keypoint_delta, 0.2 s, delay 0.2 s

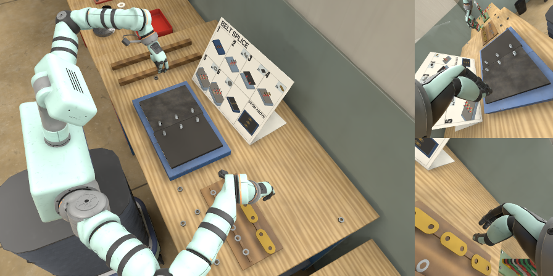R 161 919 388, 1 100 0, 92 -1 40, 21, tips 12 22 105, 17 56 105, 3 56 105. L -180 883 903, -2 100 0, -75 -1 67, 0, tips 11 -40 102, 18 -37 104, 3 -41 105. Base. Camera 1887, 0 83 55, 100 0 0

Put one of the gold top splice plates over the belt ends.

R497498503501501499501501499t500500500i500500500m500500500 L496501503501500501501500501t504493497i499504498m501504498 B455564528
